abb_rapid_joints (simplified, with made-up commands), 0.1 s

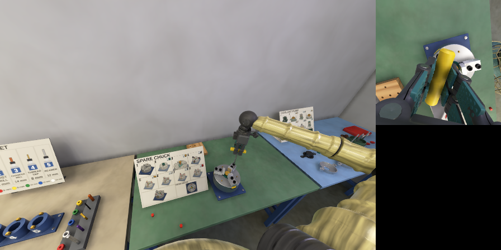R joints 138 95 41 122 87 91 160, 515 -539 261, 0 0 -100, -76 65 0, 20. Torso joints 787. Base. Camera 131 -37 834, 76 -33 -57, -40 -92 0
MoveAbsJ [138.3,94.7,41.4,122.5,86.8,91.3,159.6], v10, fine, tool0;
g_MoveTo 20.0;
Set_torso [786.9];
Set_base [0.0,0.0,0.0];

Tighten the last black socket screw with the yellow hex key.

MoveAbsJ [138.5,94.7,41.7,122.5,87.1,91.8,160.2], v20, fine, tool0;
g_MoveTo 0.0;
Set_base [-0.1,0.0,0.0];
